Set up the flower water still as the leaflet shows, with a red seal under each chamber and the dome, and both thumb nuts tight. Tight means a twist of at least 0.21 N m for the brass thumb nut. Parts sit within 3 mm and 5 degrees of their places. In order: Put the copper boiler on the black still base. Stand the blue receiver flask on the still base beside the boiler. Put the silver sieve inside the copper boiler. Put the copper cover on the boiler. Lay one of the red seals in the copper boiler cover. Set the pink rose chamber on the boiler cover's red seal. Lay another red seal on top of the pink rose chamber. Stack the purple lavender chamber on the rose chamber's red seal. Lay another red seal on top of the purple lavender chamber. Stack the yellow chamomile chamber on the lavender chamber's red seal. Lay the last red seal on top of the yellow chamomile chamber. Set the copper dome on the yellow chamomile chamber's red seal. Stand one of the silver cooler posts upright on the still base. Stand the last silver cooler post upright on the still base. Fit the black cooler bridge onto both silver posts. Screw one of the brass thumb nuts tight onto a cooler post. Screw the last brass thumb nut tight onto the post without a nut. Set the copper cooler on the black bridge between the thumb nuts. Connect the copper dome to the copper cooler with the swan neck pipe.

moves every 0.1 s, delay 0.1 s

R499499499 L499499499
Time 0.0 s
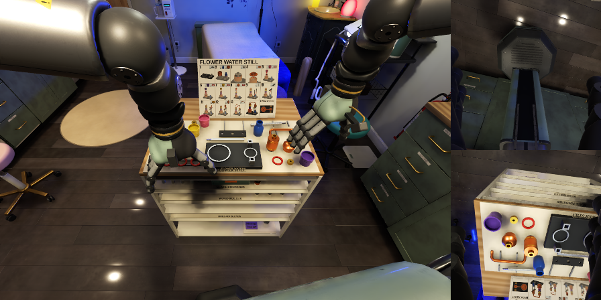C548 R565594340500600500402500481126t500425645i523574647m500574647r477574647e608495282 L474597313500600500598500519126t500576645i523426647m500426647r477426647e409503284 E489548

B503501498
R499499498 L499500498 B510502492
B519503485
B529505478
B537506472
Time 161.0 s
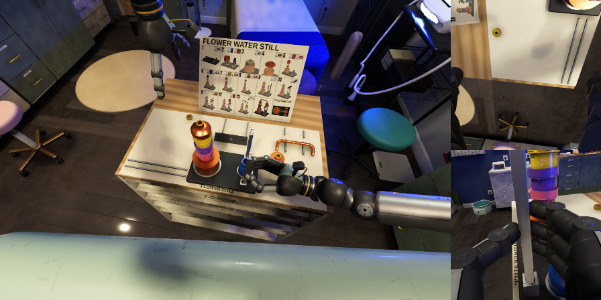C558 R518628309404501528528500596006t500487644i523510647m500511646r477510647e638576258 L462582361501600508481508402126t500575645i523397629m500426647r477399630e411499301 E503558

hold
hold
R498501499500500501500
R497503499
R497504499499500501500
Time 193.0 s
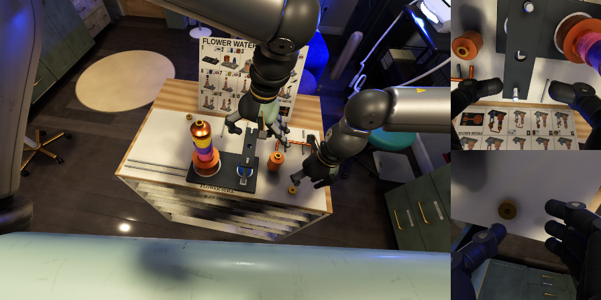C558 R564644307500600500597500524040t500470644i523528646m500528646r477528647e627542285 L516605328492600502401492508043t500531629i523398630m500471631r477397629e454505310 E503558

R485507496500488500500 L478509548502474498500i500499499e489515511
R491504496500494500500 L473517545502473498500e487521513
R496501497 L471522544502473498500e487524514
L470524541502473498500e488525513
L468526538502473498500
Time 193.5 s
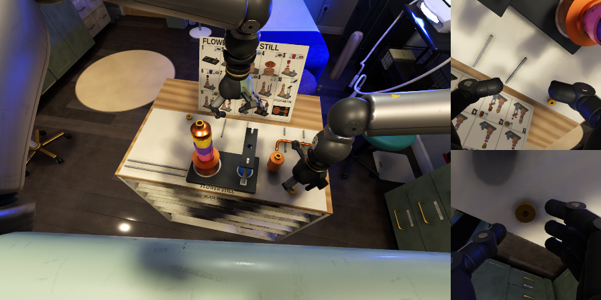C558 R559647306500600500592500539040t500470644i523528646m500528646r477528647e623543290 L504613353495600501409495459043t500531629i523398630m500471631r477397629e448513315 E503558

L465526537502473498500
L463524536501474498500
L461521534501474499500
L458518532501473499500
L456515531502473498500
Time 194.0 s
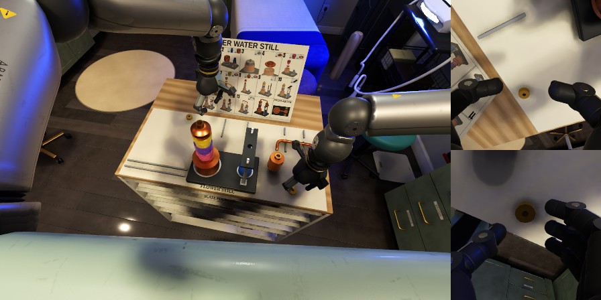C558 R559647306500600500592500539040t500470644i523528646m500528646r477528647e623543290 L485626373497600500441498419043t500531629i523398630m500471631r477397629e440526320 E503558

L454511530501474498500e489519504
L456508528501476499500e496515503
L463504523501480499500
L473501516501485499500
L483499509500491500500
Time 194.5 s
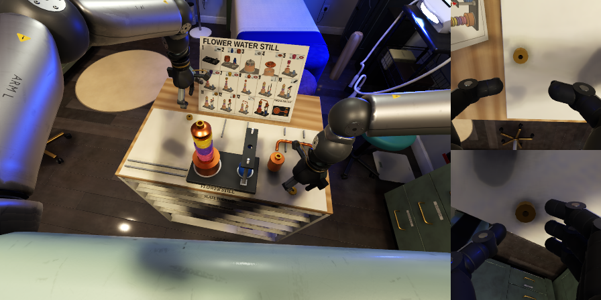C558 R559647305500600500592500539040t500470644i523528646m500528646r477528647e623543290 L463632389500600500481500402043t500531629i523398630m500471631r477397629e434536322 E503558

L491499504500495500500
L497499501
R499499499
hold
hold
L499499498
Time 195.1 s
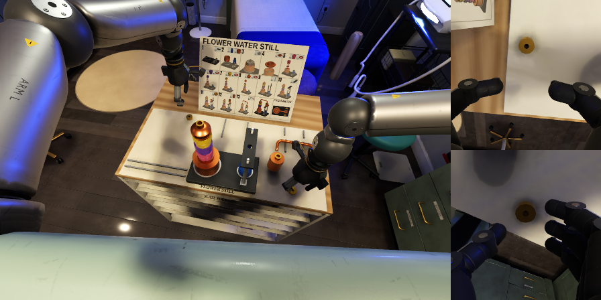C558 R559647306500600500592500538040t500470644i523528646m500528646r477528647e623543290 L459632391500600500488500401043t500531629i523398630m500471631r477397629e435538323 E503558

hold
R500500499
L499499497
R500499499
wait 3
Lt500504505i500502502m500496505r500503503
Lt500516514i500509507m500483513r500512509
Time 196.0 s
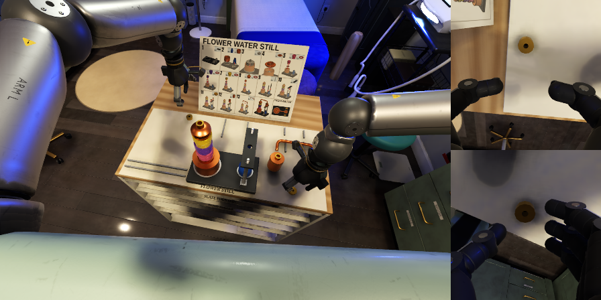C558 R559647306500600500592500539040t500470644i523528646m500528646r477528647e623543290 L459632391500600500488500401043t500531629i523398630m500471631r477397629e434537322 E503558

Lt500531517i500519513m500467516r500518513
Lt500539511i500524514m500463510r500524514
Li500520510m500476504r500519510
Lt500518499
Li500505502m500494499
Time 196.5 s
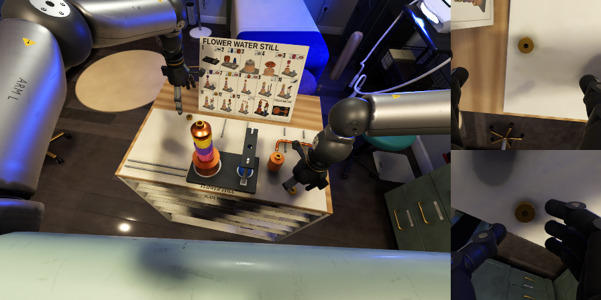C558 R559647306500600500592500539040t500470644i523528646m500528646r477528647e623543290 L459632391500600500488500401123t500571646i523423646m500430647r477423645e434537322 E503558

Lt500503499
R500500499 L500500498t500500499i500502500m500500499r500502500
R499505499 L500507498t500496500i500505500m500506500r500506500
R499512498 L500515499t500492500i500508500m500509500r500508500
R499517499 L500524499t500490500i500510500m500510500r500510500
R499519499500499500500i500499500m500499500r500499500 L500529499t500490500i500511500m500511500r500510500
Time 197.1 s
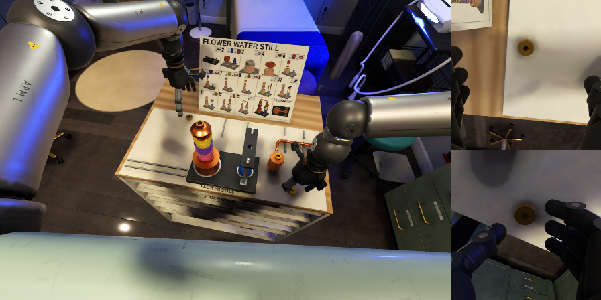C558 R559650306500600500592500538040t500470644i523528646m500528646r477528647e623545291 L459635391500600500488500401121t500571645i523431647m500433647r477431647e435540323 E503558

R500516499t500504500i500495500m500495500r500495500 L500526499t500492500i500511500m500511500r500511500
R500511499t500507500i500492500m500492500r500492500 L499517498t500493500i500511500m500511500r500511500
R499506499t500511500i500489500m500490500r500489500 L499507497t500494499i500511500m500511500r500511500
R499503499t500510500i500495500m500495500r500495500 Lt500493499i500511500m500512500r500511500
R499501499t500504500i500495500m500495500r500495500 L499499499t500493499i500511500m500512500r500511500
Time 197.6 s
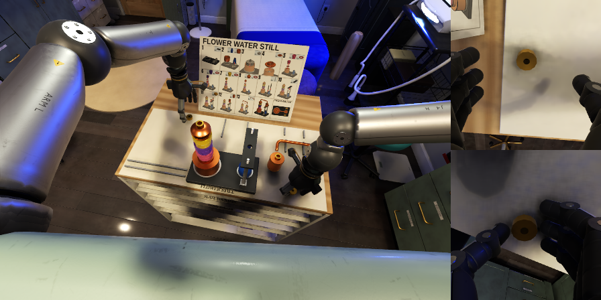C558 R559657305500600500592500539028t500475644i523521647m500521646r477521647e622550292 L460647391500600500488500401093t500559646i523448647m500449647r477447647e436547323 E503558

Rt500501500i500499500m500499500r500499500 Lt500492500i500511500m500512500r500511500
R500500499t500506498i500496499m500494499r500496499 Lt500491500i500512500m500512500r500512500
Rt500513495i500494498m500491497r500494498 L500499498t500490500i500512500m500512500r500512500
Rt500515493i500493497m500490496r500493497 Lt500489500i500512500m500505500r500512500
Rt500516494i500493498m500488496r500493498 Lt500490500i500505500m500505500r500505500
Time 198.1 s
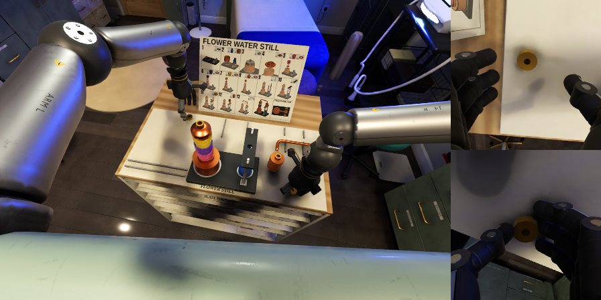C558 R559658306500600500592500539022t500480644i523515646m500519647r477515646e622550292 L460647391500600500488500401065t500549645i523464647m500466647r477464647e437548323 E503558

Rt500513496m500486496 Lt500490500i500505500m500503500r500505500
Rt500510497m500484495 Lt500490500
R500494499t500510497m500482495r500498500e498494502 Li500501500m500501500r500501500
R499488500i500498500 Lt500496499i500503499m500504499r500504499
R495481506501496500500t500511496m500481494 Lt500499500i500501500m500501500r500501500
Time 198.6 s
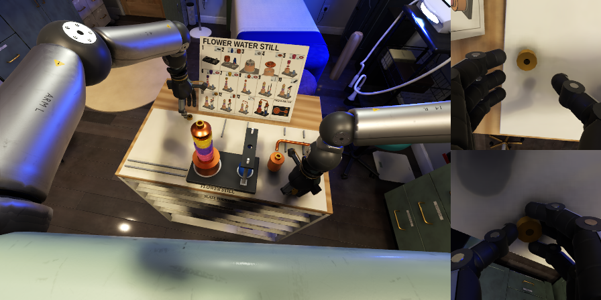C558 R559657305500600500592500539021t500484643i523509644m500522648r477509644e621549292 L460646391500600500488500401047t500536645i523472647m500471647r477471647e437547324 E503558

R491475512501492500500 Lt500497500
R486465518501489499500 Lt500497500i500501500m500501500r500501500
R481454522501485499500r500499500 Lt500490498i500504499m500505499r500505499
R476447518501483499500e479462511 Lt500498500i500499500m500499500r500499500
R472444510502482499500e473452509 Lt500499500m500499500r500499500
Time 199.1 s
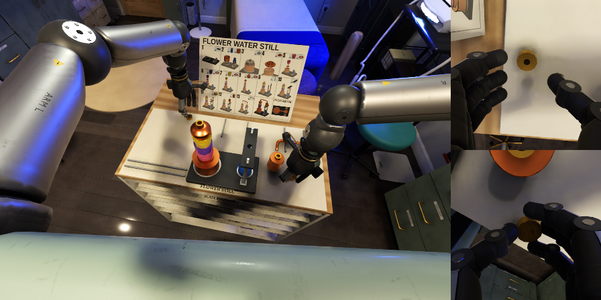C558 R554641313500600502584499554020t500484643i523507644m500522648r477508644e617539295 L460646391500600500488500401040t500531645i523474647m500473646r477473647e437547323 E503558

R470444499502482499500e474451504
R469446491502482499500e473449498 Li500499500
R466450485501480498500e469452498 Lm500499500r500499500
R462454483501479498500i500499500m500480493r500499500e466460499
R457463487501479498500
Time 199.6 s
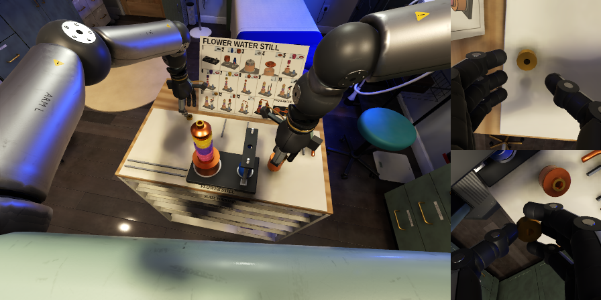C558 R535609312502600506557494582020t500484643i523507644m500522648r477507644e599508296 L460646391500600500488500401040t500530645i523472647m500473646r477472646e437547324 E503558

R455470493501478498500
R462483500501481498500
R472495504501485499500
R486504504501492500500
R496509501501497500500
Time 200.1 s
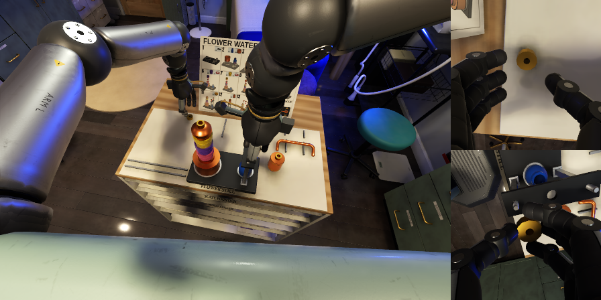C558 R517599311503600509528491596020t500484643i523506644m500522648r477506644e585501299 L460647391500600500488500401040t500530645i523472647m500472646r477472647e438547324 E503558

R501507499
hold
hold
hold
hold
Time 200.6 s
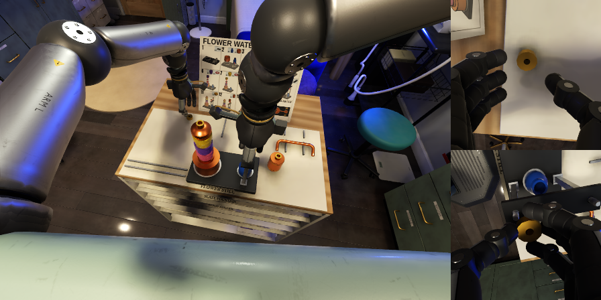C558 R516602311503599510525490596020t500484643i523506644m500522648r477506644e582502300 L460646391500600500488500401040t500530645i523472647m500472646r477472647e437547324 E503558

R500501497t500511497m500479493
R500503496
R499504495500500499500
R499503495
R499503495
R499503495501500499500t500511496
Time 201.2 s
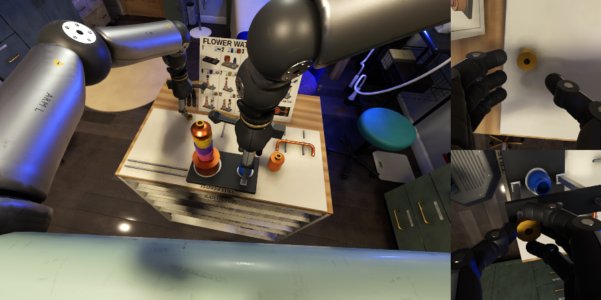C558 R516604310504599510525490596020t500483645i523506644m500521648r477506644e581503301 L460646391500600500488500401040t500530645i523472647m500472646r477472647e437547323 E503558

R500503495m500481493
R500503497t500510497i500501500
R500504498t500509497r500501500
R500505499
R500505499
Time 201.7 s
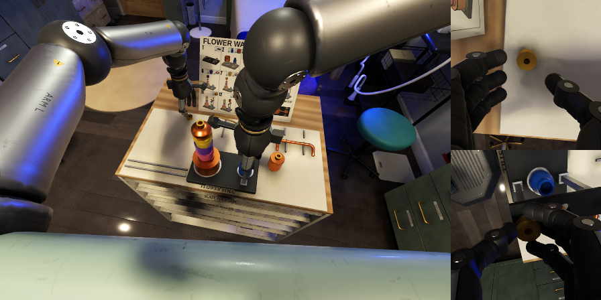C558 R516606309505599510525489596021t500482645i523507644m500521648r477506644e579503302 L460646391500600500488500401040t500530645i523472647m500472646r477472647e437547324 E503558

R500499498
R501498498
R501499499
hold
hold
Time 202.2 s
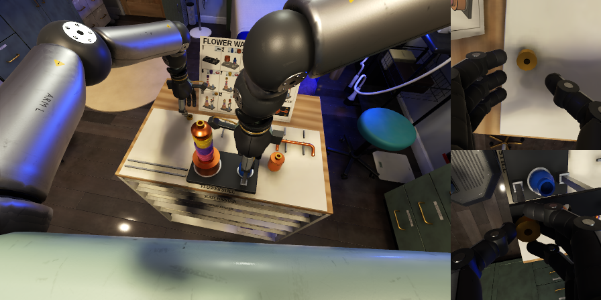C558 R516606309505599510525489596021t500482645i523507644m500521647r477507644e579504302 L460647391500600500488500401040t500530645i523472647m500472646r477472647e437547323 E503558

hold
hold
R500500498
hold
hold
R499500499
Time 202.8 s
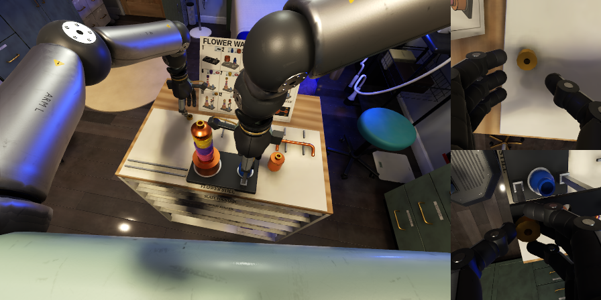C558 R516606308504599510525489596021t500482645i523507644m500521647r477507644e579504302 L460646391500600500488500401040t500530645i523472647m500472646r477472647e437547323 E503558

hold
R500500498
R501501498
R501503499
R501504499
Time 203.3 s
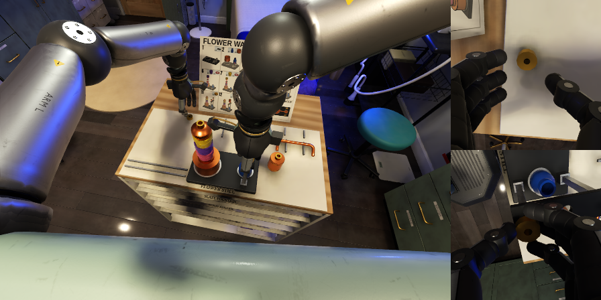C558 R515606308505599510525489596021t500482645i523507644m500521647r477507644e579504302 L460646391500600500488500401040t500530645i523472647m500472646r477472647e437547323 E503558

R500504499
R500504499
R500504499
R500504499
R501505498
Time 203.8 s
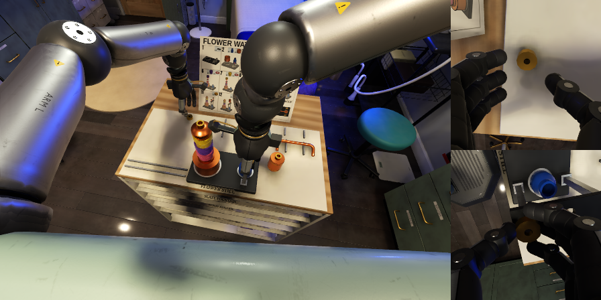C558 R515609309504599510525489596020t500482645i523507644m500521647r477507644e579505304 L460646391500600500488500401040t500530645i523472647m500472646r477472647e437547323 E503558

R501499499
R501498499
hold
Rt500511496i500499500m500481493r500499500
hold
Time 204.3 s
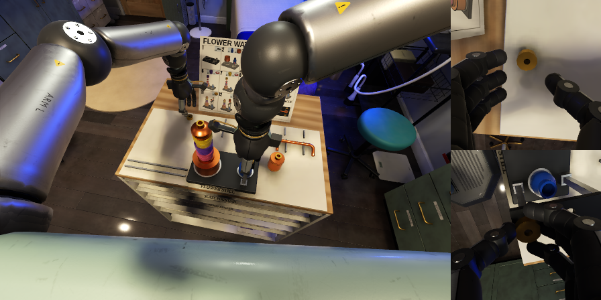C558 R516609309504599510525489596020t500482645i523507644m500521647r477507644e579505303 L460647391500600500488500401040t500530645i523472647m500472646r477472647e437547323 E503558

hold
R500500499499523501500
R499500500498547501500e494504504
R499500501498556501500e493497500
R499500501499556502500t500510497i500501501r500501501
